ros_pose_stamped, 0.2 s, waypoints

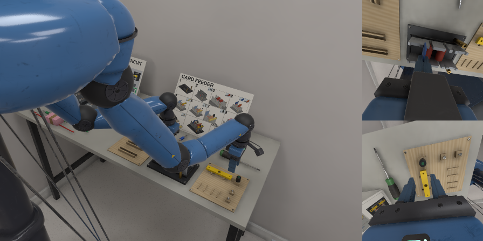R 548 -415 92, 0 0 -100, -100 0 0, 40. L 483 -117 113, -1 0 -100, 0 -100 0, 3. Base. Camera -264 -582 855, 73 39 -57, 50 -86 5
right_pose: {position: {x: 0.5477, y: -0.4148, z: 0.0916}, orientation: {x: -0.707, y: 0.708, z: 0.000, w: 0.001}}
right_gripper: {position: 0.0404}
left_pose: {position: {x: 0.4830, y: -0.1171, z: 0.1128}, orientation: {x: -1.000, y: 0.002, z: 0.003, w: 0.001}}
left_gripper: {position: 0.0027}
base: {forward: 0.0000, left: 0.0000, turn_left: 0.000}

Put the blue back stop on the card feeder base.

left_pose: {position: {x: 0.4831, y: -0.1174, z: 0.1024}, orientation: {x: -1.000, y: 0.002, z: 0.003, w: 0.000}}
left_gripper: {position: 0.0000}
base: {forward: 0.0003, left: -0.0005, turn_left: 0.000}
